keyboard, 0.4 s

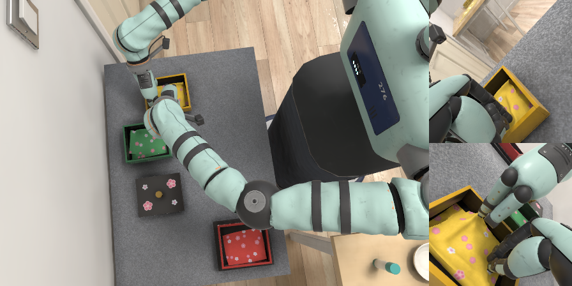R -185 898 326, 0 100 0, 16 0 -99, 0, tips 12 36 105, 18 42 105, 3 41 105. L -127 881 304, 0 100 0, 16 0 -99, 0, tips 18 -37 68, 15 -40 104, 5 -37 63. Base. Camera 918, -2 98 21, 100 2 0

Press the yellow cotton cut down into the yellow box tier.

L> a2 f8 w1 e1
